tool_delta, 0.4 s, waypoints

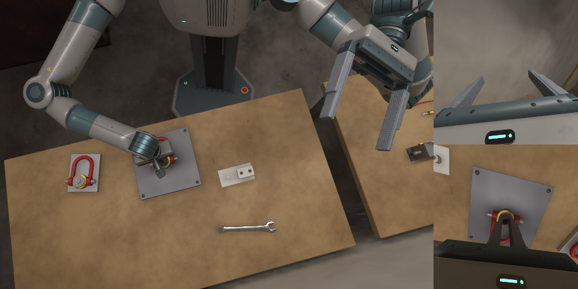R -214 1040 171, 0 100 0, -95 0 -33, 18. L 245 458 130, -36 7 -93, -86 -40 30, 128. Camera 1976, 0 98 22, 100 0 0

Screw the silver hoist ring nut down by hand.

R500500500500500617482 L500500500500500500500
